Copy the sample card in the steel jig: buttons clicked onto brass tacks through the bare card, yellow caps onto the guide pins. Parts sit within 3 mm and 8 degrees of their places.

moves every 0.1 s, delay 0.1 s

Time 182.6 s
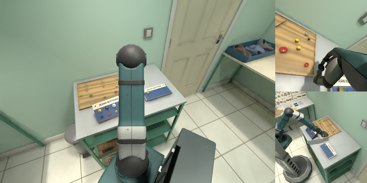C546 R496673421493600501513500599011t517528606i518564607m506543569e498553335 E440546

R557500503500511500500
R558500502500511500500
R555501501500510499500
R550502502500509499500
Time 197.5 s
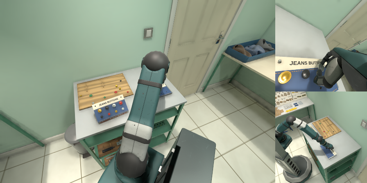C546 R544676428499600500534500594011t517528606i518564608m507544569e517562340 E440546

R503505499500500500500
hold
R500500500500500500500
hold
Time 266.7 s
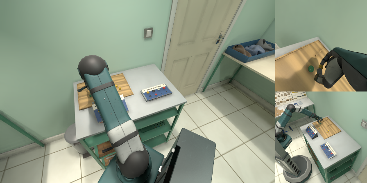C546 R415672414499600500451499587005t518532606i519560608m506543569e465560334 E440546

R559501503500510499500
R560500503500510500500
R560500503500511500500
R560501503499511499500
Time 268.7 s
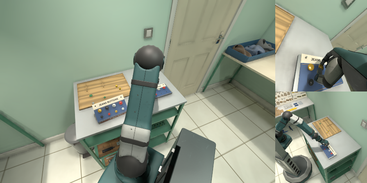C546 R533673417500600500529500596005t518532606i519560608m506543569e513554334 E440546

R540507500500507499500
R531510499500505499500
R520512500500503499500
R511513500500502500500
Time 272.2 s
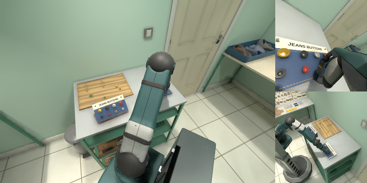C546 R550681417500600500539500592005t518532606i519560608m506543569e521561338 E440546

R500504500t501507497i501493497
R500504500i501492497m500500497
R500504500i501493497m500500497
Rt500507497i501493498
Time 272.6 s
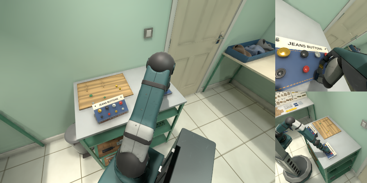C546 R550682417500600500539500592003t518533606i518559607m506543566e521561338 E440546

R500505500m500501498
hold
hold
R500503499
R500501499
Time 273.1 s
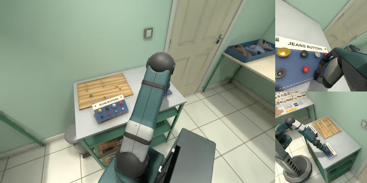C546 R550682418500600501539499592004t518533606i518559607m506544563e521561339 E440546

hold
R500500500t500505498i501495498
Rt500502499i500498499
Rt500499500i500501500
Rt500497500i500503500
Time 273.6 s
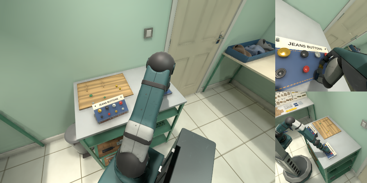C546 R550682417500600500539500592004t518533606i518560608m506544563e521561338 E440546

Rt500495500i500504500
hold
Ri499503500
Rt500500499
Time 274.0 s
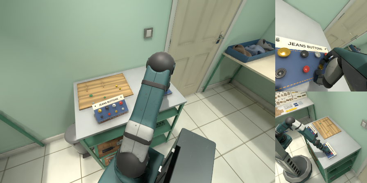C546 R550682417500600500539500592011t518528606i518564608m506544563e521561338 E440546

Rt500501500i499502500
hold
R500499500
R500497500
R500493500m500500502
R496487499m500499506
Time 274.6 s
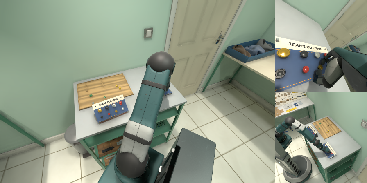C546 R550681417500600500539500592011t518529606i517565608m506544564e520560337 E440546

R491483499500499500500m500500506
R481483500500497500500t500499500m500500506
R471487500500495500500i500501500m500500505
R459492500500492500500m500499504
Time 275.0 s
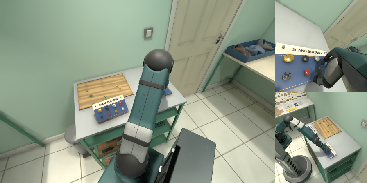C546 R543674417500600500535500594012t518528606i517566608m506544571e516555334 E440546

R452496500500491500500m500500502
R446499500499490500500m500500502
R444499501499489501500
R442500501499489500500
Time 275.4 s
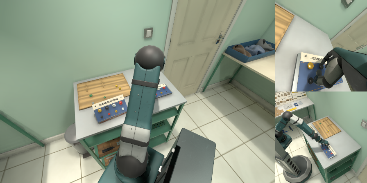C546 R523673417500600500521500598012t518528606i517566608m506543574e508553333 E440546

R441500500500489501500
R441500499499489501500
R441500499499488500500
R441500499499488500500
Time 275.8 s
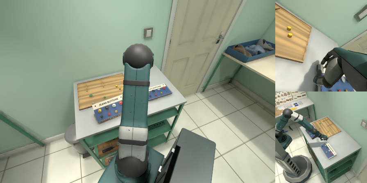C546 R500673417500600499505501600012t518528606i517567608m506543574e499551333 E440546

R441500500499489501500
R441500500499489501500
R441500498499488500500
R442500494499488500500
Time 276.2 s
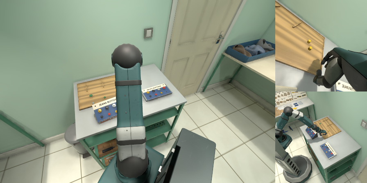C546 R477673416501600497488503599012t518528606i517567608m506543574e490552334 E440546

R442500489499489500500
R443500485499489501500
R444499481500489500500
R445499478500488500500
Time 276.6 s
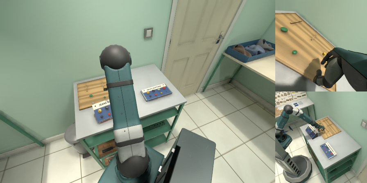C546 R454673411501600496473504596012t518528606i517567608m506543574e481552332 E440546

R446500476499488500500
R447500475499489500500
R448500476499489500500
R452502478500490500500
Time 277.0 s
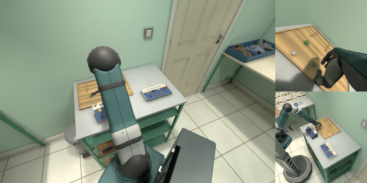C546 R434673401502600496457505590012t518528606i517567608m506543574e472552328 E440546

R458506481500491501500
R467510485500493501500
R475513488500495500500
R485514492
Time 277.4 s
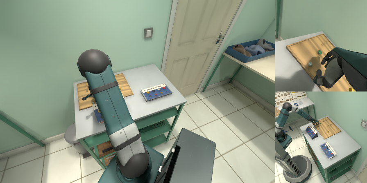C546 R420677395503600496448505585012t518528606i517567608m506543574e465554328 E440546

R492512496500499500500
R497508498
hold
R499500499500500500500
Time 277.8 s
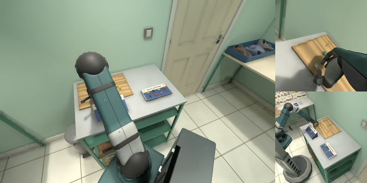C546 R418680394503600496447505584012t518528606i517567608m506543574e464556329 E440546

hold
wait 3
R496504500500499500500
R492509500
R492510500500499500500
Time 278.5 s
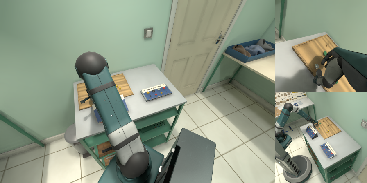C546 R417681394503600496446505584012t518528606i517567608m506543574e462557330 E440546

R496508500
R499505500
R500504500
hold
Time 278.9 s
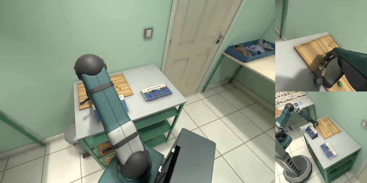C546 R415684394502600496445505584012t518528606i517567608m506543574e461559331 E440546

R500501500t499500500
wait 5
Rt500499501
hold
hold
Rt500504501i500495500
hold
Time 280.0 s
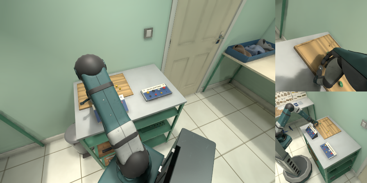C546 R415685394502600496445505584011t518528606i517566608m506543574e461559331 E440546

Rt500504500
R500501501t500503500i501495500
Ri501495500
Rt500497500i500499500
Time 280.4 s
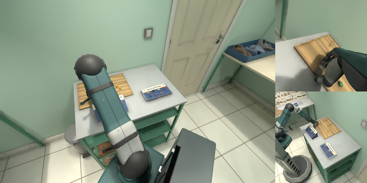C546 R415685395503600496445505584005t517532607i518561608m506543574e461559331 E440546

Rt500498499i500500499m500500499
Rm500500498
Rt500501500i500498499
Rm500500498
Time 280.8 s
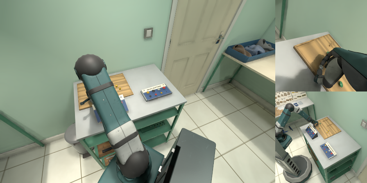C546 R415685395503600496445505584007t517530606i518561608m506543573e461559331 E440546

hold
Ri500499500
R499500502
R497500503
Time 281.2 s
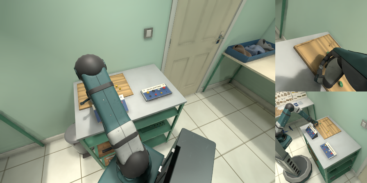C546 R415685395503600496445505584006t517531606i518560608m506543572e461559332 E440546

R496500505
R496500506
R497500506
R498500504
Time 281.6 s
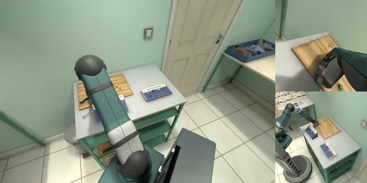C546 R414685397503600496445505584006t517531606i518560608m506543571e460561332 E440546

R499500502
hold
Ri500499500
Rt500499500i500501500
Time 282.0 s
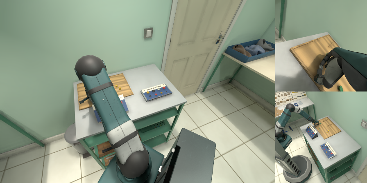C546 R413685397503600496445505584006t517531606i518560608m506543571e460561333 E440546

Rt500496500i500504500
Rt500495501
Rt499497500i499505500
Rt500500499m500500501
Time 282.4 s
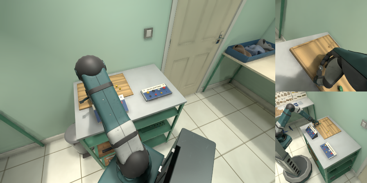C546 R413685397502600496445505584012t517527607i518564608m506543571e460561333 E440546

Rt500501500m500500502
hold
Rm500500502
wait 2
R501501500503500501500
R502501499505500503500
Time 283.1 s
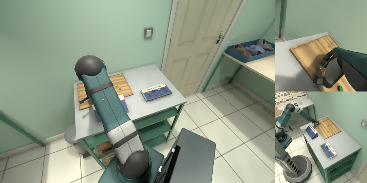C546 R413685397502600496445505584012t517528607i517567608m506543574e460561333 E440546

Ri500499500
hold
hold
hold
Rt500500499
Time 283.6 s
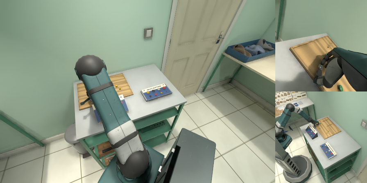C546 R414685397500600500445500584012t517528606i517566608m506543574e461561332 E440546

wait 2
Rt501505500i501495500
hold
Rt500504500i500495499
Rt500502500i501494500
Rt500497500i500499500
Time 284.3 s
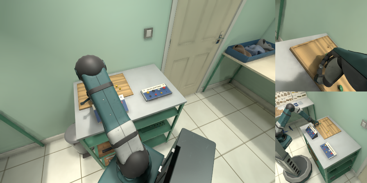C546 R414685397500600500445500584006t518532606i518561608m506543574e461561332 E440546

Rt500498499i500499499m500500499
Rm500500498
Rt500502500i500498499
Rm500500498
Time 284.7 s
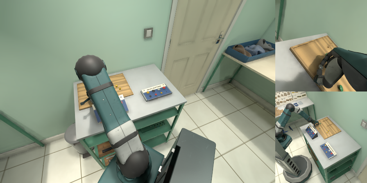C546 R414685397500600500445500584007t518530606i518560607m506543572e461561332 E440546

hold
hold
hold
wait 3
R500498500t500501499i500498499m500500499
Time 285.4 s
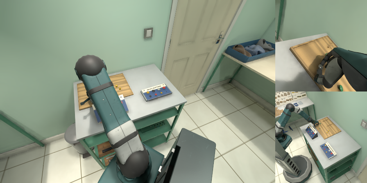C546 R414685397500600500445500584006t518531607i518560608m506543571e461561332 E440546

R500494501m500500498
R502487501t500502499i500497499
R505480502500501500500m500500498
R513476504500503500500
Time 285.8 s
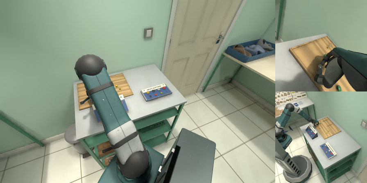C546 R414681398500600500445500584005t518532606i518560608m506543570e462558330 E440546

R522477507500505500500
R534482512500507500500
R544490516500509500500
R551496519500511500500
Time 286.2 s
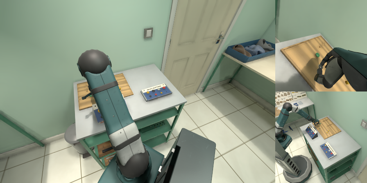C546 R425673401500600500452500588005t518532606i518560608m506543569e470552328 E440546

R555499519500512500500
R556499520500512500500
R556499520500512499500
R557501520500512499500
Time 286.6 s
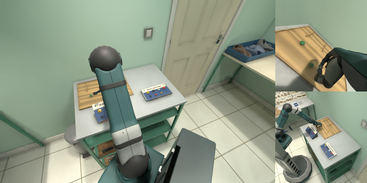C546 R446672409499600500468499595005t518532606i518560608m506543569e479551331 E440546

R558501520500512499500
R558501518500512499500
R558499515500511499500
R559499511500511499500
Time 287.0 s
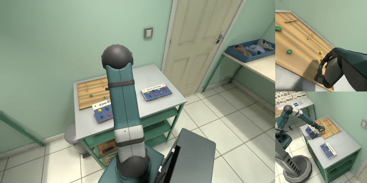C546 R468673416499600500484500599005t518532606i518560608m506543569e487552333 E440546

R560499509500512500500
R561499506501512500500
R561499504501512500500
R560499503500512499500
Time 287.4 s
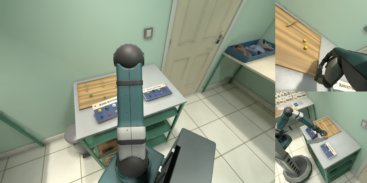C546 R492672419499600500501500600005t518532606i518560608m506543569e497552334 E440546

R560500503500511499500
R560501502500511499500
R560501502500511500500
R560501502500511500500
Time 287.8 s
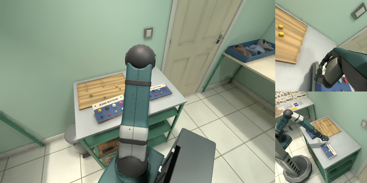C546 R516672420500600500517500599005t518532606i518560608m506543569e506553335 E440546

R560501502500511500500
R559500502500511500500
R557500502500510500500
R553501501500509499500
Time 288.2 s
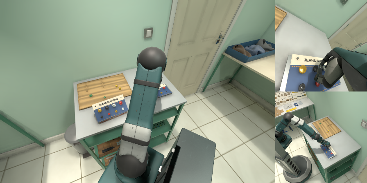C546 R539673421499600500532500595005t518532606i518560608m506543569e516556336 E440546

R548503500500507499500
R539507500500506499500
R530510500501505499500
R519512500
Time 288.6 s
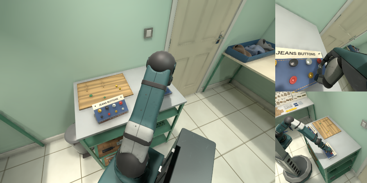C546 R557675422499600500542500591005t518532606i518560608m506543569e523561337 E440546

R511512500500502500500
R505508500
hold
hold
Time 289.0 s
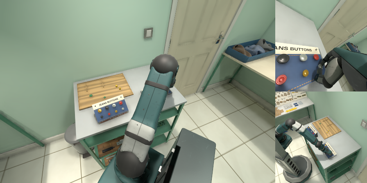C546 R561679422499600500544500590005t518532606i518560608m506543569e525564339 E440546

hold
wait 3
R502501499
R504502499
R503503499
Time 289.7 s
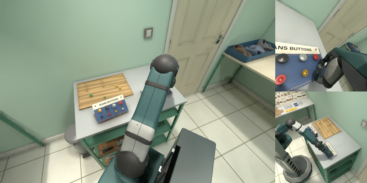C546 R561679422500600500544500590005t518532606i518560608m506543569e525564339 E440546

R501503500
hold
hold
hold
